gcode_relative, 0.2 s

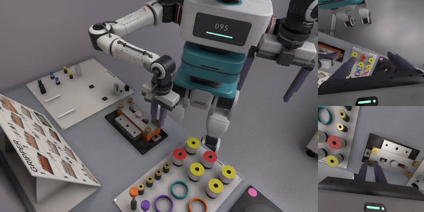R 428 -142 929, 0 0 -100, -34 -94 0, 24. L 407 167 1174, 0 0 -100, 0 100 0, 128. Base. Camera 1012 -13 1613, -69 -15 -71, -29 95 8

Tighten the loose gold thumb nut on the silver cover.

T1 G91 G1 X-0.5 Y0.0 Z0.0 A0.0 B0.0 C-22.8 S0.0
